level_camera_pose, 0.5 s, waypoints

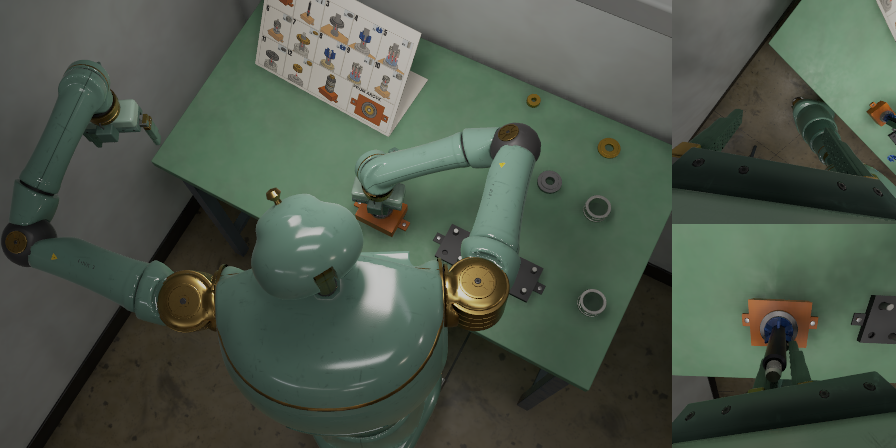R -43 1605 608, 0 100 0, 97 0 -24, 15. L -539 1298 657, 0 100 0, 100 0 0, 110. Base. Camera 2548, -9 94 34, 100 9 0
R489901402500600500597500476015 L365825414500600500600500500110 B500500500

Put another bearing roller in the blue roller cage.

R490898397500600500597500476015 L365824414
